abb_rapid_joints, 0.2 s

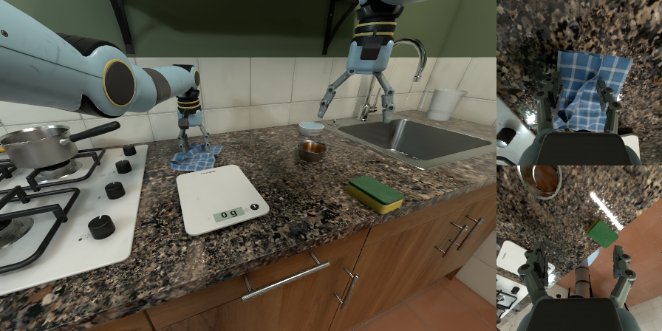R joints 87 -22 10 -2 -97 22, 641 5 170, 0 0 -100, 0 -100 0, 104. L joints 64 19 27 7 -85 8, 653 457 11, 9 5 -99, 41 -91 0, 61. Torso joints 494. Head 24 29. Camera 155 37 289, 80 36 -48, 41 -91 0
T_ROB_R: MoveAbsJ [87.1,-21.9,10.5,-1.6,-96.5,21.8], vmax, fine, tool0;
T_ROB_R: g_MoveTo 104.0;
T_ROB_L: MoveAbsJ [64.1,18.8,26.6,7.5,-84.7,7.7], vmax, fine, tool0;
T_ROB_L: g_MoveTo 60.6;
Set_torso [493.8];
Set_head [24.2,28.7];

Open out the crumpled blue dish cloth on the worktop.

T_ROB_R: MoveAbsJ [87.1,-22.0,10.5,-1.6,-96.5,21.8], vmax, fine, tool0;
T_ROB_L: MoveAbsJ [64.7,18.3,24.9,8.3,-83.4,7.9], vmax, fine, tool0;
T_ROB_L: g_MoveTo 83.2;
